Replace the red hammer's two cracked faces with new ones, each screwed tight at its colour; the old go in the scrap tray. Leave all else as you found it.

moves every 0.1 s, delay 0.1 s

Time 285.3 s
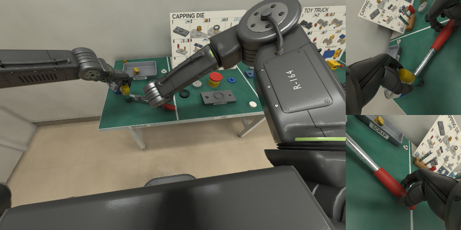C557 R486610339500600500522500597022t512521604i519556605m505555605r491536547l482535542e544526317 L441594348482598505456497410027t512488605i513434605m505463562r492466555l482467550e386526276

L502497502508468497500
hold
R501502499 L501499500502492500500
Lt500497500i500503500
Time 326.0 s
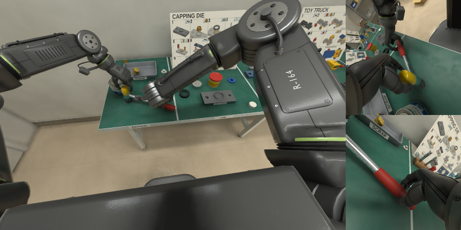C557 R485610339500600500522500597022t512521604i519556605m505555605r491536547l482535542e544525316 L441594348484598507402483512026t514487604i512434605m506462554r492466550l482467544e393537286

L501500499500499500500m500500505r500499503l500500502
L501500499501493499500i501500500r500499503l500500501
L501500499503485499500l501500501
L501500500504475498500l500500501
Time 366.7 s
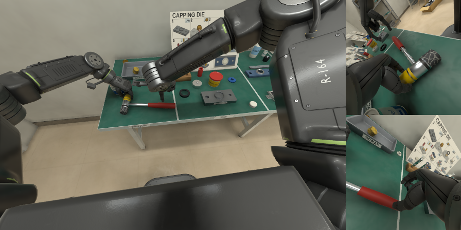C557 R487596342500600500523500597051t512507605i519571605m506571605r491534555l482533550e547515312 L439611350498600499400498508018t512485604i512445605m506462553r491464547l482465543e394548287

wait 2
L501500499
L501503499t502486497i502511497
Lt501495499i501504499
Lt500501500i500499500
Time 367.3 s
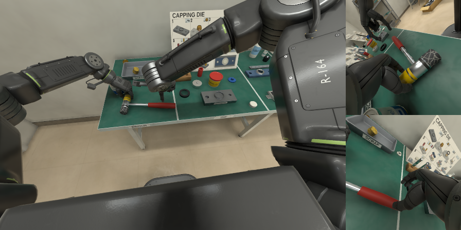C557 R487597342500600500523500597051t512507605i519571605m506571605r491534555l482533550e547515312 L439611350498600500400498508019t512485604i513445605m506462553r491464547l482465543e393548287

Lt500501500i500499500
Lt500501500i500498500
Lt500502500i500498500
Lt500505500i500493500m500500501r500501501l500501501
Lt500508500i500489500m500501505r500500503l500500502
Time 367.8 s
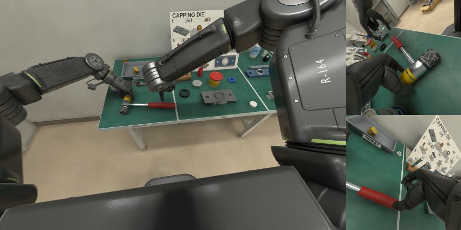C557 R487597342500600500523500597051t512507605i519571605m506571605r491534555l482533550e547515312 L439612350498600500400498508023t512488604i513442605m506462553r491464547l482465543e393548287

Lt501504500i500490500m500502506r500501504l500501503
L500499499t501500500m500501506r500501502l501503503
Lt501497500m499500505r501502504l501502504
hold
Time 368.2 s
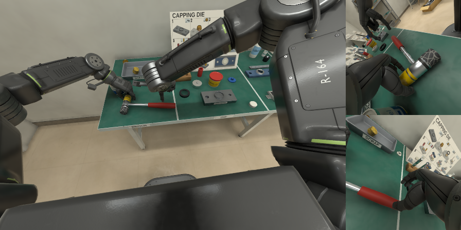C557 R487597342500600500523500597051t512507605i519571605m506571605r491534555l482533550e547515312 L439612350498600500400498508032t513492604i513431605m506464559r491465551l482467547e393548287

Lr500501503l500499502
Ll500500501
Lr500500502l500500501
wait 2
Re498497502 L501492496503500500500e496492496
L501485492507500500500
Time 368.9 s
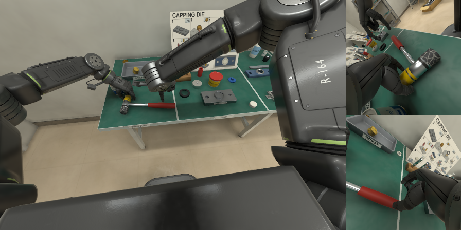C557 R487597342500600500523500597051t512507605i519571605m506571605r491534555l482533550e547515312 L439612350498600500400498508031t513490604i513431605m505464562r492467556l482467550e393548287

L501481489511500500500
L501483485513500499500
L501486482516500499500
L500490479518500499500
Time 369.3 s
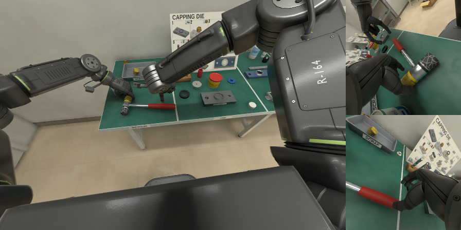C556 R492599343500600500522500597051t512507605i519571605m506571605r491534555l482533550e552517314 L444610348498600509400497507031t513490604i513431605m505464562r492466556l482467550e394547282

L500492476521499499500
L500495473523499498500
L500497469524499498500e473500455
L500500466524500498500
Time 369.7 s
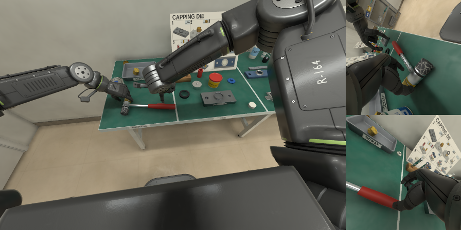C556 R492599343500600500522500597051t512507605i519571605m506571605r491534555l482533550e552517314 L444608342498595531400497505031t513490604i513431605m505464562r492466556l482467550e385546271

L500503466524500498500
L501505469522500498500
L501507478520500498500
L501510486517500499500
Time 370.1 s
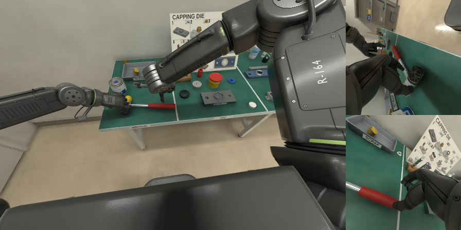C557 R487598343500600500523500597051t512507605i519571605m506571605r491534555l482533550e547516313 L438607332500584554400497504031t513490604i513431605m505464562r492466556l482467550e372546256

L501516493515500499500
L502519497512500499500
L502515499508500499500
hold
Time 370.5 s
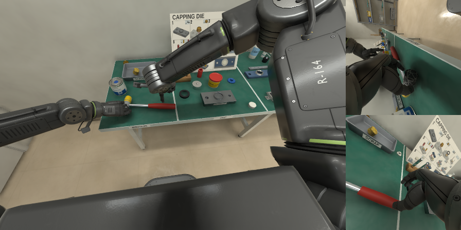C557 R487598343500600500523500597051t512507605i519571605m506571605r491534555l482533550e547516313 L438611330501573568400498504031t513490604i513431605m505464562r492466556l482467550e370549251

L501503499
hold
L501500499
hold
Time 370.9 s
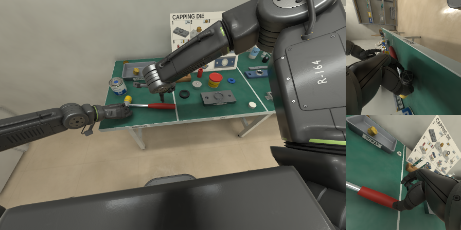C557 R487598343500600500523500597051t512507605i519571605m506571605r491534555l482533550e547516313 L438613330501571571400498504031t513490604i513431605m505464562r492466556l482467550e370550251

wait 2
Lt500495500i500505500
hold
Lt500495500i500505500
Lt500496500i500505500
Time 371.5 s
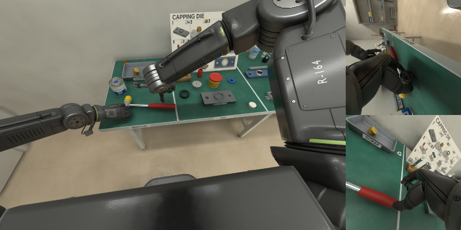C557 R487598343500600500523500597051t512507605i519571605m506571605r491534555l482533550e547516313 L438613330501571571400498504025t513487604i513435605m505464562r492466556l482467550e370550251

Lt500496500i500505500
Lt500501500i500506500
Li500506500
Li500506500
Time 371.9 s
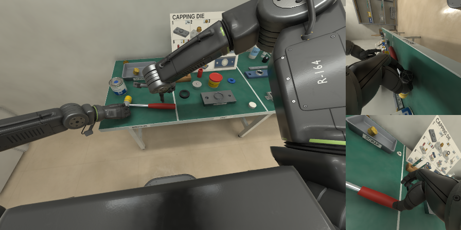C557 R487598343500600500523500597051t512507605i519571605m506571605r491534555l482533550e547516313 L438613330501571571400498504022t513486604i513441606m505464562r492466556l482467550e370550251

Lt500495500i500505499
Lt500489498i501509497m500500498r500500498l500500499
Lt501484497i502514495m500500497l501500498
Li502515495r500500497
Lt501485497m500500497l501500498
Li502515496r500500498l500500498
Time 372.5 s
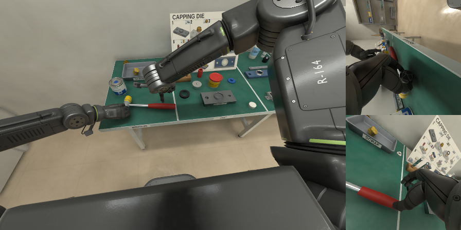C557 R487598343500600500523500597051t512507605i519571605m506571605r491534555l482533550e547516313 L438613330501571571400498504019t513484604i513443605m505464558r492467553l483467547e370550251

R501499499 Lm500500497r500500498l500500498
hold
Lm501500497r500500498l500500498
L501497499500500501500
L501494500m500500498r500500498l500500498
L502492500500499502500
L502491501499500502500
